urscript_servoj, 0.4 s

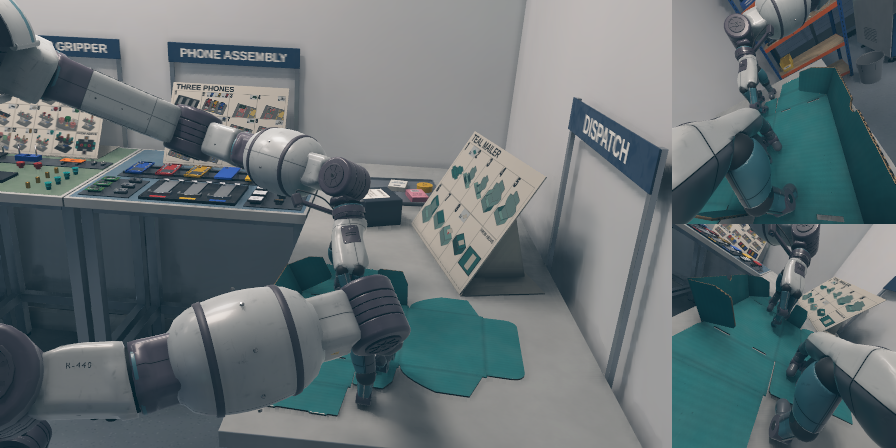R joints 61 29 -37 72 81 -69 -57, 798 -148 852, 4 13 -99, 29 95 14, 25, tips 24 27 133, 25 90 135, 9 54 93. L joints 75 35 -66 81 88 -60 -45, 757 78 868, 1 -1 -100, -21 98 -1, 39, tips 21 -19 148, 21 -104 150, 9 -54 93. Torso joints 515. Base. Camera 706 -994 1447, 2 93 -36, 100 -1 4
servoj([1.0587, 0.5070, -0.6481, 1.2548, 1.4110, -1.2123, -0.9968]) # right
rq_move(201) # right
set_thumb([0.024, 0.027, 0.133]) # right
set_index([0.025, 0.090, 0.135]) # right
set_middle([0.009, 0.054, 0.093]) # right
servoj([1.3035, 0.6078, -1.1527, 1.4054, 1.5393, -1.0458, -0.7832]) # left
rq_move(171) # left
set_thumb([0.021, -0.019, 0.148]) # left
set_index([0.021, -0.104, 0.150]) # left
set_middle([0.009, -0.054, 0.093]) # left
set_torso([0.515])
set_base([0.000, 0.000, 0.0000])

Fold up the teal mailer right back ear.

servoj([1.0775, 0.4935, -0.6528, 1.2581, 1.4009, -1.2179, -0.9743]) # right
rq_move(199) # right
set_thumb([0.024, 0.026, 0.133]) # right
servoj([1.2948, 0.6022, -1.1553, 1.3843, 1.5439, -1.0443, -0.8041]) # left
rq_move(148) # left
set_thumb([0.021, -0.010, 0.147]) # left
set_index([0.022, -0.106, 0.151]) # left
set_torso([0.514])
set_base([0.000, 0.000, 0.0004])
